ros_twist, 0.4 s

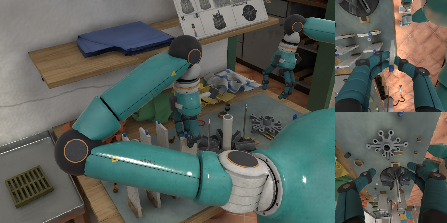R 428 -251 188, 0 26 -97, -100 0 0, 69, tips 0 -44 146, 12 42 147, -12 43 146. L 276 230 269, 0 0 -100, -99 17 0, 4, tips 0 12 145, 12 -9 146, -12 -9 146. Base. Camera -257 574 753, 74 -41 -53, -51 -86 -6

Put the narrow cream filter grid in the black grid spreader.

right_twist: {linear: {x: 0.000, y: 0.000, z: 0.000}, angular: {x: 0.00, y: 0.00, z: 0.00}}
right_gripper: {position: 0.070}
right_thumb: {thumb_x: 0.000, thumb_y: 0.000, thumb_z: 0.000}
right_index: {index_x: 0.000, index_y: 0.000, index_z: 0.000}
right_middle: {middle_x: 0.000, middle_y: 0.000, middle_z: 0.000}
left_twist: {linear: {x: 0.007, y: -0.155, z: -0.009}, angular: {x: 0.00, y: -0.01, z: -0.54}}
left_gripper: {position: 0.000}
left_thumb: {thumb_x: 0.000, thumb_y: 0.000, thumb_z: 0.000}
left_index: {index_x: 0.000, index_y: 0.000, index_z: 0.000}
left_middle: {middle_x: 0.000, middle_y: 0.000, middle_z: 0.000}
cmd_vel: {linear: {x: 0.000, y: 0.000}, angular: {z: 0.000}}
